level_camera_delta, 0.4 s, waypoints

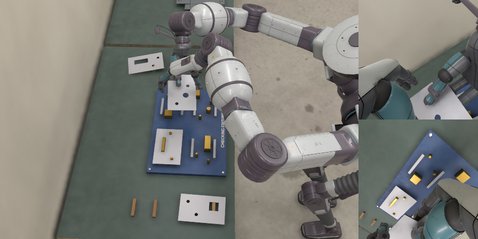R -48 1281 1134, 2 13 -99, 1 99 13, 0, tips 22 48 152, 30 64 154, 6 67 154. L -36 1254 1101, -5 100 -3, 100 5 1, 119, tips 21 14 152, 30 -130 154, 6 -130 155. Base. Camera 2342, -3 80 60, 100 4 0

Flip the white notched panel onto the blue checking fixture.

R500499499t504517494i499488495m500494497 L500525497502501502500t500499501m500500500 B500500500
